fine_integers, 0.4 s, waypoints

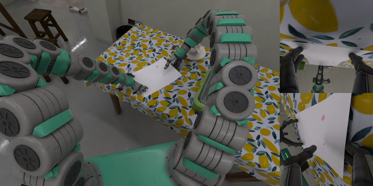R 631 -323 37, -23 60 -77, 28 -71 -64, 50, tips 0 -34 146, 12 33 146, -12 33 146. L 560 -105 19, 25 -65 -71, 91 41 -7, 120, tips 0 69 146, 12 -68 147, -12 -68 147. Camera 19 -13 731, 54 -10 -84, -18 -98 0
63088,-32326,3734,-24076,-4534,1630,5032,0,-3437,14567,1151,3318,14650,-1152,3293,14616,56043,-10476,1910,13024,20841,-6082,11966,0,6867,14580,1151,-6806,14670,-1151,-6812,14672

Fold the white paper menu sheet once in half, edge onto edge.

63846,-32057,3927,-24060,-4641,1673,3511,0,-2437,14567,1151,2418,14650,-1151,2392,14616,55953,-10439,1698,13037,20929,-6151,11994,0,6908,14575,1151,-6799,14677,-1152,-6805,14679
